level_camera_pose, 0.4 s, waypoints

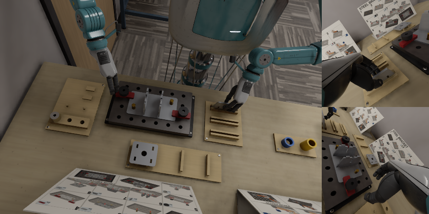R -120 645 453, 0 100 0, 38 0 -93, 56, tips 15 11 124, 21 83 126, 4 82 126. L 349 739 439, -22 98 3, 14 0 99, 13, tips 15 -31 124, 24 -60 125, 7 -59 125. Base. Camera 800, 8 87 48, 100 -10 0
R470661363500600500538500407056t500500500i500500500m500500500 L587685360478598503514500599013t500500500i500500500m500500500 B500500500

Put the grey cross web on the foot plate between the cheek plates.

R470661363500600500538500407057t500499500 L587685360479598503514500599001t500496500i500507500m500508500
